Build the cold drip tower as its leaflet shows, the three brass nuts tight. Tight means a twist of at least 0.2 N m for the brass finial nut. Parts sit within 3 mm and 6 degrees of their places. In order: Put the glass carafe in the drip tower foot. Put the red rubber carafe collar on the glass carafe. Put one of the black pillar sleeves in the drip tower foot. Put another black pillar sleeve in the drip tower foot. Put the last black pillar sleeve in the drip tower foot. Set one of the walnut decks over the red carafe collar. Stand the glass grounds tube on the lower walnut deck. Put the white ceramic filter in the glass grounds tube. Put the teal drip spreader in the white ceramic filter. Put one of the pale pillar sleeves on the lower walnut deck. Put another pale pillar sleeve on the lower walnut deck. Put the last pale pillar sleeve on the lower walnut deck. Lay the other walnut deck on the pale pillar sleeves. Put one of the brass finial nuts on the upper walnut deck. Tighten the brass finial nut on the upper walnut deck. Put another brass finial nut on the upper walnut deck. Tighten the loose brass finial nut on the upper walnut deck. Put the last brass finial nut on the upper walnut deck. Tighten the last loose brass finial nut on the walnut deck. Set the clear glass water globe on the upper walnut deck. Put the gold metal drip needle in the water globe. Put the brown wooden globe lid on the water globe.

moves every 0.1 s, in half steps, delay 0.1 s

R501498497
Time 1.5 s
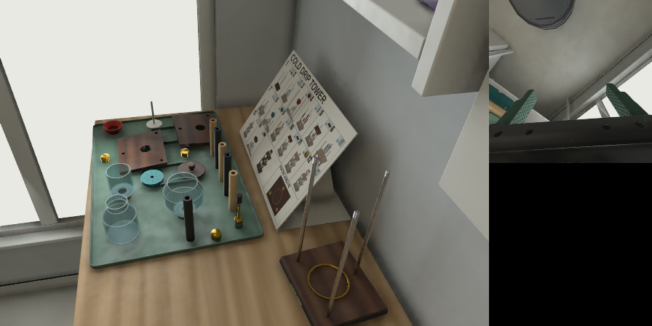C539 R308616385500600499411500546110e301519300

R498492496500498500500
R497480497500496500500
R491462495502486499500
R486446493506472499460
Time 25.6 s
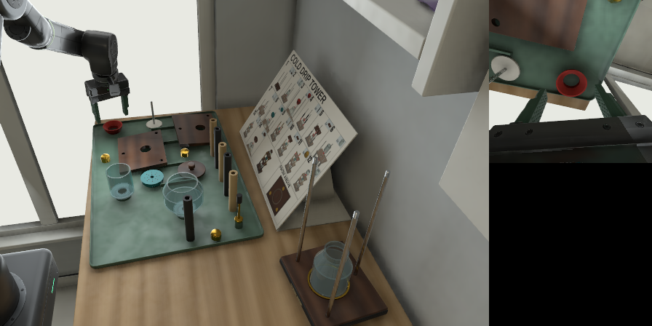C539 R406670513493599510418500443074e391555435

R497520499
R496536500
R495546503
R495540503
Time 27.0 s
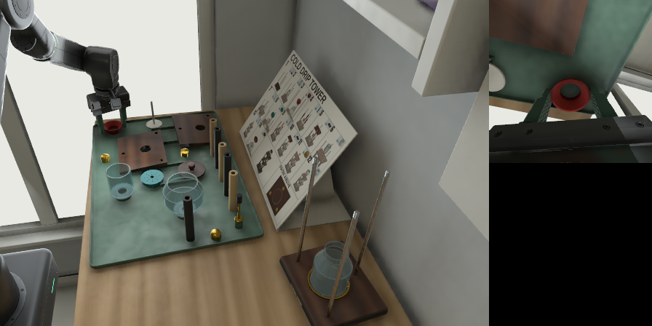C539 R405681513493599510418500443057e390561439

R499500498500500500490
R500498500500500500490
hold
hold
hold
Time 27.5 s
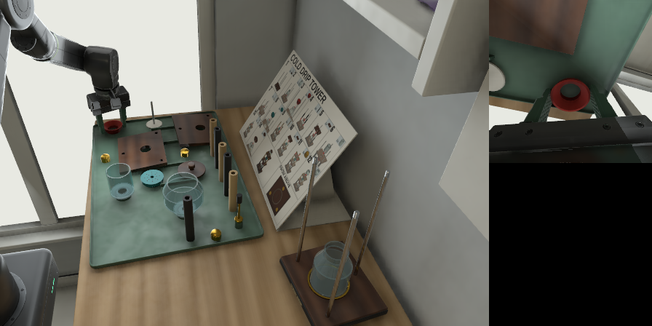C539 R405681514493599510418500443057e390562440

R501498497
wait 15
R499486498
R499468498
R501440497
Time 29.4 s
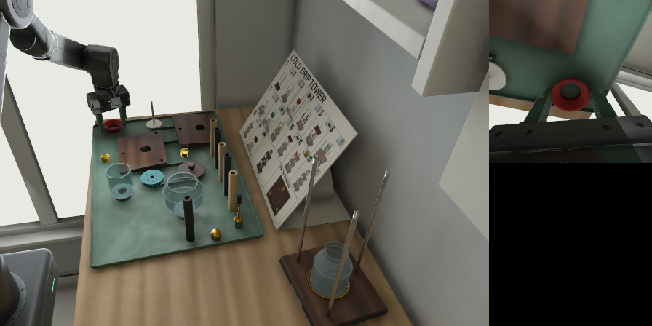C539 R405678514493599510418500443057e390560438

R502414495
R506400484
R513396472
R524404452
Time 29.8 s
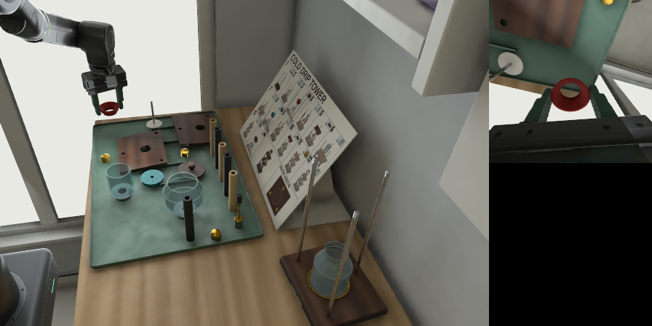C539 R406658511493599510418500443057e390549429

R533416434
R540428415
R545436402
R547442397
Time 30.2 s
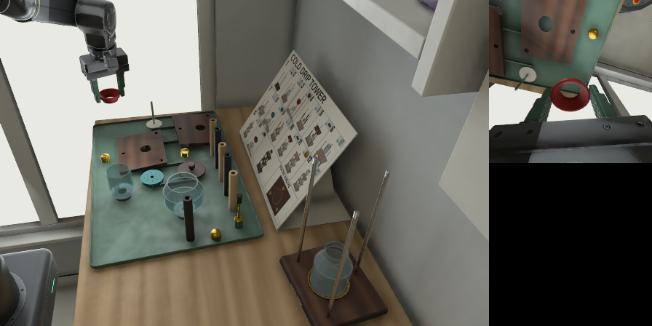C539 R413643496493599510418500443057e393538417

R552446397
R555452395
R559458394
R559462394
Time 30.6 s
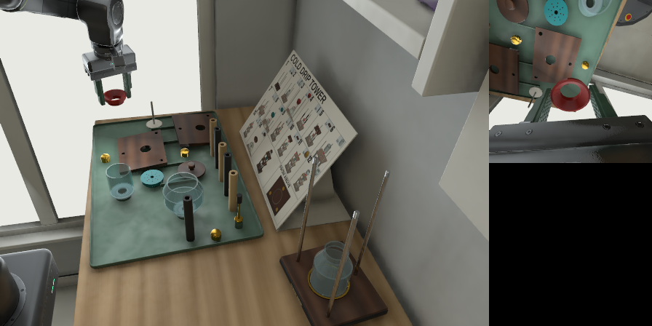C539 R425632474493599510418500443057e396526398

R559466394
R561468393
R564468391
R566468390
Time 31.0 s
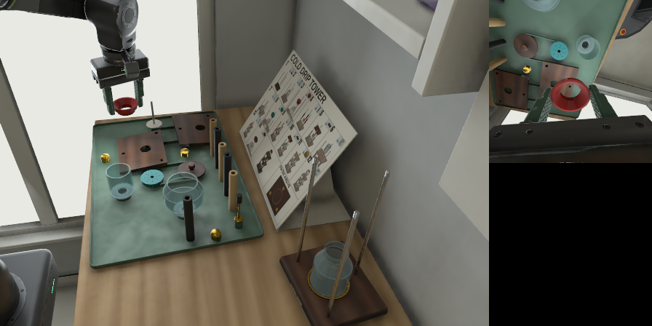C539 R438625451493599510418500443057e398520380

R566470390
R568474394
R570480399497500499500
R576482403491504500500
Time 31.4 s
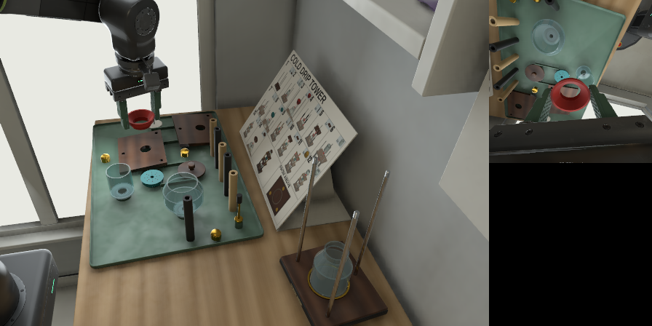C539 R452619428493599510418500443057e397517367

R583482402487510500500
R590482403482514499500
R592484404478518499500
R598486411475524498500
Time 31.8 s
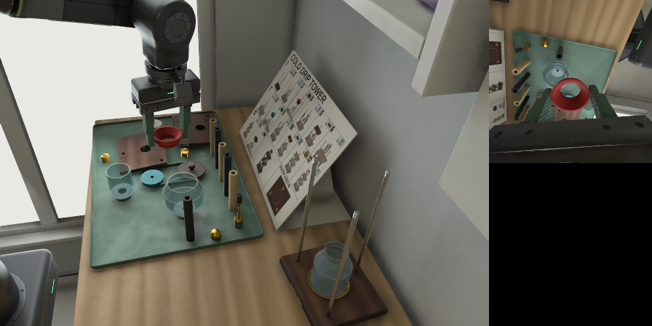C539 R470615407493600501414494450057e401517364

R603488417474528497500
R606492425476530496500
R610494432479534492500
R612496437486540489500
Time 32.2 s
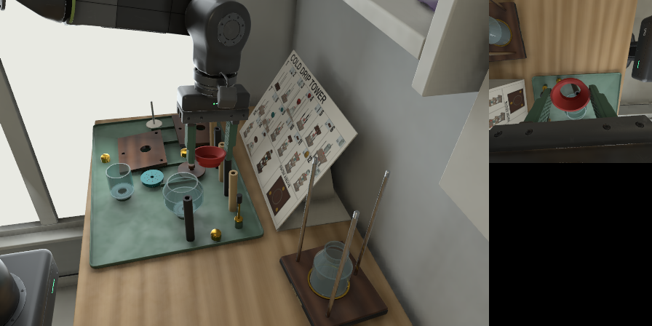C539 R492613390493599486405489471057e413520368

R611500444491544486500
R614506452498546486500
R617512457503550483500
R617518462511554482500
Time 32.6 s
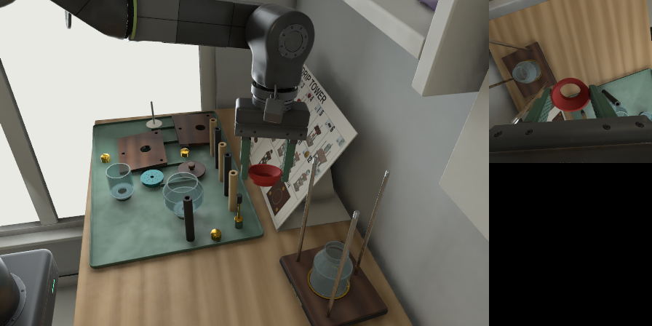C539 R519614378497599484400498509057e434528370

R614524465517554484500
R608532472517550485500
R597542482518546487500
R574554492517540490500
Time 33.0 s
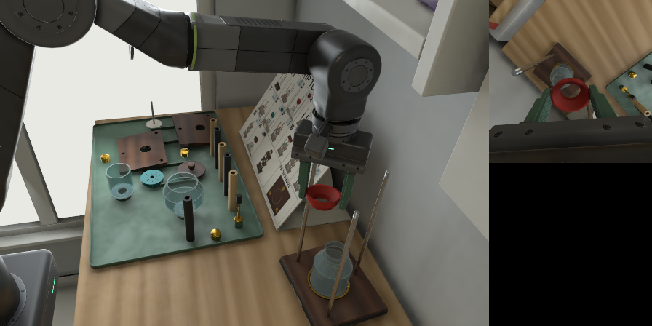C539 R542620372503600496411504545057e450538367

R552566498516536492500
R531584510515532493500
R517594518513526494500
R506586522510518498500
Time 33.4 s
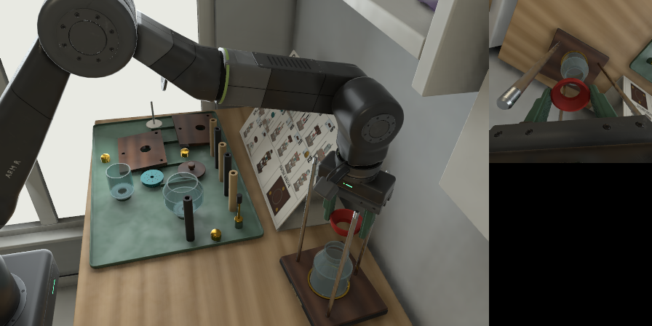C539 R550635373507600505423502564057e457543367

R499570518506510499500
R496548511504506498500
R496530506
R497512503
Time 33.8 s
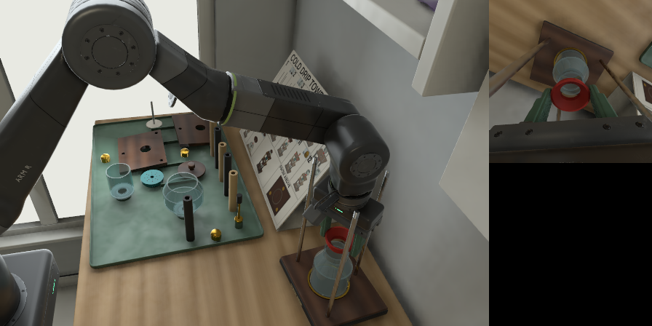C539 R550649376508599509428500569057e462548368

hold
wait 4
R496498500
hold
hold
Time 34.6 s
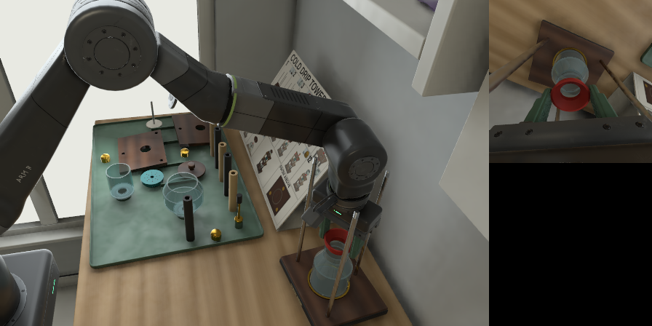C539 R550650376509599509428500569057e462548368

hold
R500502500
R499506498
R499508498
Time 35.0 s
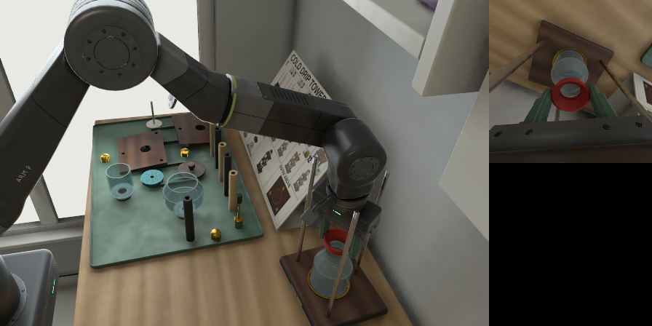C539 R550650376509599509428500569057e462548368

R499506498
R497504499500494500500
R497502499500482500500
R497502499500474500500
